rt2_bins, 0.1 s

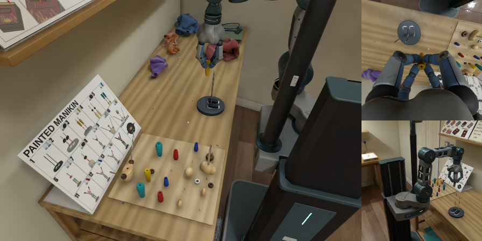R 170 433 289, -1 1 -100, -82 57 1, 17, tips 0 -17 157, 17 0 157, 0 19 158, -20 0 158. Base. Camera -670 307 758, 70 20 -68, 28 -96 0

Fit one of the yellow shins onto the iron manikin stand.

0 144 126 130 127 128 129 252 128 128 128 128 128 128 128 128 128 128 128 128 128 128 128
